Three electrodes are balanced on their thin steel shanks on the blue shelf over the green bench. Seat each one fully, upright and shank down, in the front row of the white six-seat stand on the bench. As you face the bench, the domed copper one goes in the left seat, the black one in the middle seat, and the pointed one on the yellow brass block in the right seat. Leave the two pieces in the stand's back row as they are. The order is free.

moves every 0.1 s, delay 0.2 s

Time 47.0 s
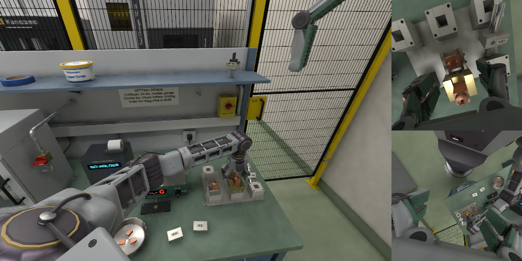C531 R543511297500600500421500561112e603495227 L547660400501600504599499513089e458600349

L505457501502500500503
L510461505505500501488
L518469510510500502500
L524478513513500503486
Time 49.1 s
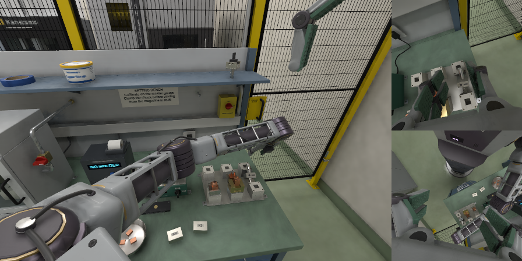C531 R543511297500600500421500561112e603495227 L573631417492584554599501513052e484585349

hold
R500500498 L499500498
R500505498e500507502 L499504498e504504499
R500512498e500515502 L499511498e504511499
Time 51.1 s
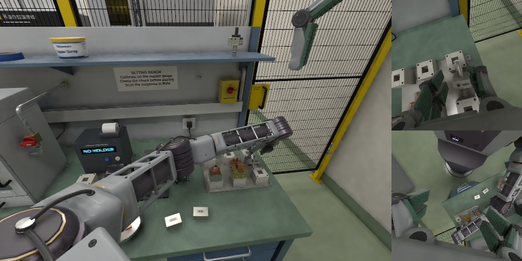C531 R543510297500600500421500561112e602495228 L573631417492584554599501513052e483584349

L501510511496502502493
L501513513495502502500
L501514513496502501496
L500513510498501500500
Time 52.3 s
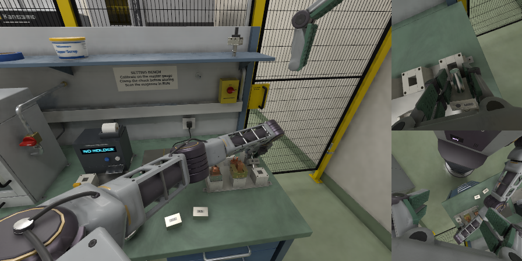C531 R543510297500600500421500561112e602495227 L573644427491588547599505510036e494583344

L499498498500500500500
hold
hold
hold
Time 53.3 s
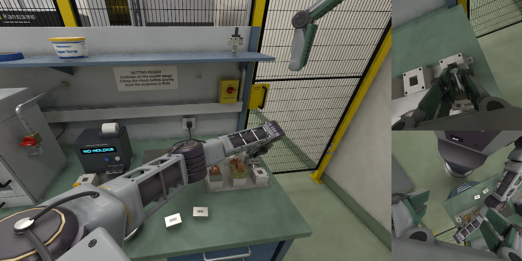C531 R543510297500600500421500561112e602495227 L573643427491586550599505510020e492584344

L500495497504500500500
L500495497504499501500
L499495497504499501500
L499495497504500500500
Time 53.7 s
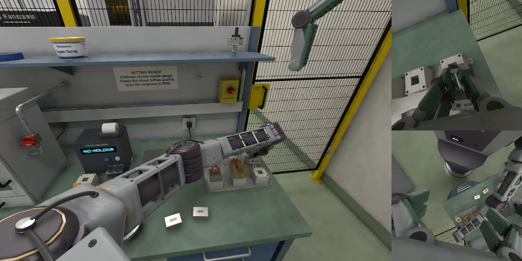C531 R543510297500600500421500561112e602495227 L573642426490584554599505510019e491585345

L499495497504500500500
R499499498 L499494496505500501500
L500494496505499501500
L499494496505499500500
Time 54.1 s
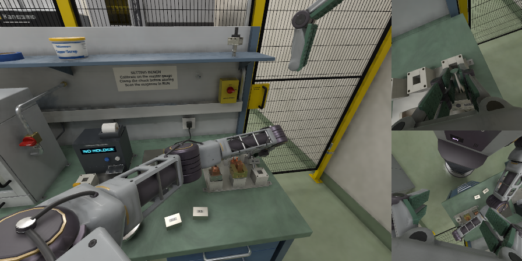C531 R543510297500600500421500561112e602495227 L573641425489581558599505511019e489586346

L500494496506500501500
L500494496506500501500
L500494496505499501500
L499494496505499500500
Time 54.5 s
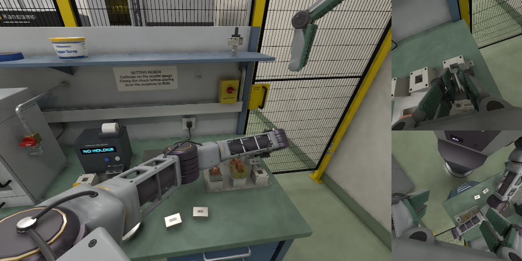C531 R543511297500600500421500561112e602495227 L573640424488576564599506512019e488587346

L500494496505500501500
L500494496506500501500
L500494496506499501500
L500494496505499500500
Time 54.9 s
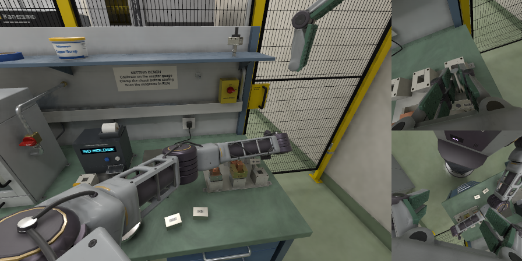C531 R543511297500600500421500561112e602495227 L573639423487571569599506513019e487587346

L500495495505500500500
L500495495505500501500
L499495495505499501500
L499495496505499501500
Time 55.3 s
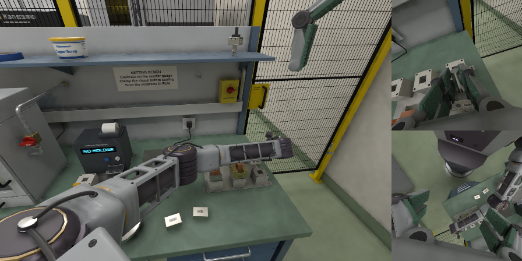C531 R543511297500600500421500561112e602495227 L574638422486565575599505514019e486588346

L500495496505500501500
L500495496505500501500
L500496495505500500500
L500496495505499500500
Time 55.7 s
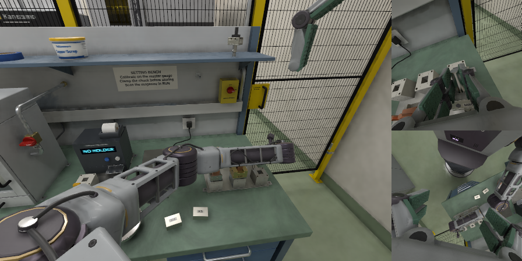C531 R543511297500600500421500561112e602495227 L574637421485559579599506515019e486589346

L500496495505499501500
L500496496505499501500
L499496496506500501500
L499496496506500500500
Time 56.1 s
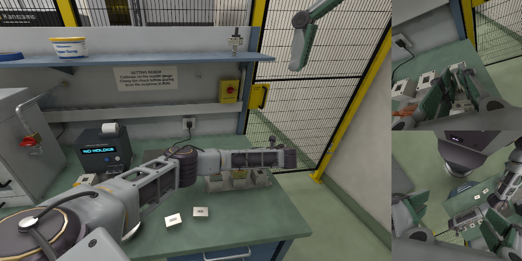C531 R543511297500600500421500561112e603495227 L574636420483553583599506516019e487589345

L499497496505499500500
L500497496505499501500
L500497496506500501500
L500497496506500501500
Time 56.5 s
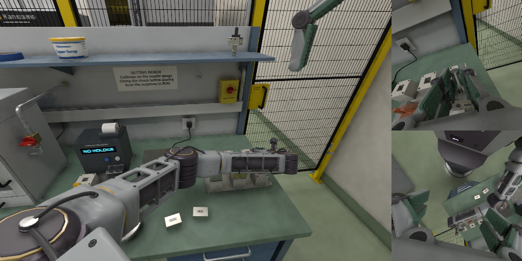C531 R543511297500600500421500561112e602495227 L574636419483547587598505517019e487590345

L499498497506499501500
L499498497506499501500
L499498497506499500500
L499498496506500500500
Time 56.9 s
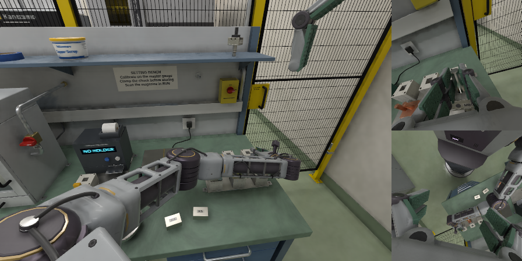C531 R543511297500600500421500561112e602495228 L574636417481540590598505518019e488591344

L500498496506500501500
L500498496505500501500
L500499497505499501500
L499499497505499500500
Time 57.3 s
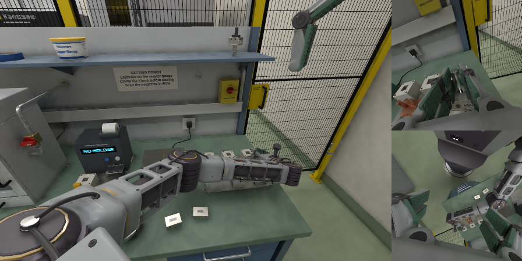C531 R543511297500600500421500561112e603495228 L574635416481533592598504519019e489592344

L499499497505500500500
L500499496505500500500
L500499497505500500500
L500499497504500500500
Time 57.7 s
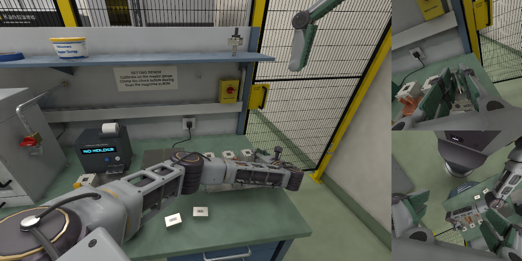C531 R543511298500600500421500561112e602495228 L575635415480527594598504520019e490592343

L499500496504500500500
L500500496505500500500
L500500496505500500500
L500500497504500500500
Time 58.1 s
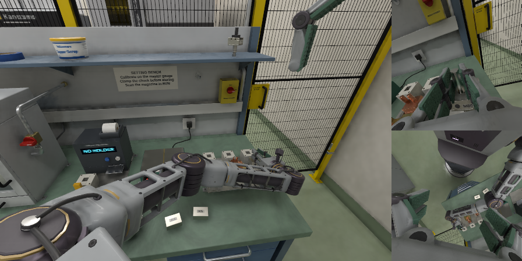C531 R543511298500600500421500561112e603495228 L575635414479521595598503520019e491593342

L499500497504500500500e507499497
L499500497504500500500
L499500497504499500500
L499500498504499500500
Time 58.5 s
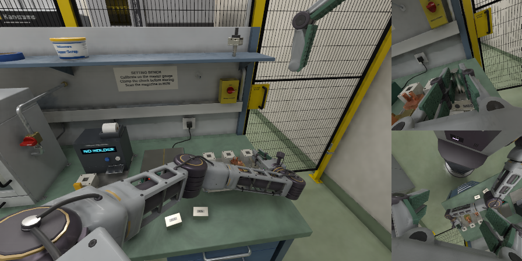C531 R543511298500600500421500561112e603495228 L575635412479515597598503521019e493593341

hold
L499500500
hold
hold
